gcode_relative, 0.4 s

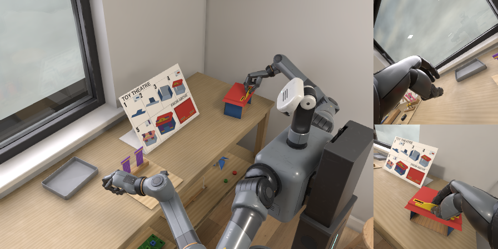R 563 -509 137, 4 45 -89, 95 26 18, 0, tips 17 40 123, 24 54 125, 6 53 124, -14 43 56. L 502 443 192, 54 23 -81, -75 -31 -58, 25, tips 17 -26 124, 25 -67 124, 6 -67 124, -13 -40 67. Base. Camera -314 947 1196, 53 -59 -61, -74 -67 0

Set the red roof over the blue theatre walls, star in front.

T1 G91 G1 X0.0 Y0.0 Z0.0 A0.0 B0.0 C0.0 S2.4
T1 M100 (thumb) -3.1 -24.2 9.4
T1 M100 (index) 1.1 15.1 6.3
T1 M100 (middle) 0.0 11.3 5.5
T2 G91 G1 X0.0 Y0.0 Z0.0 A0.0 B0.0 C0.0 S24.6
